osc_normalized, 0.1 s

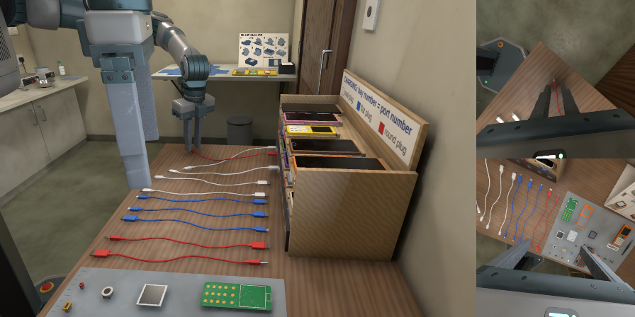R 465 -355 253, 0 0 -100, 0 -100 0, 128. L 534 170 25, -9 13 -99, 83 56 0, 26. Camera 524 -717 416, 16 88 -45, 98 -18 0

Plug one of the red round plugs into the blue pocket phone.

[0.000, 0.000, 0.000, 0.000, 0.000, 0.000, -1.00, 0.001, -0.001, -0.007, 0.000, 0.000, 0.000, 0.59]
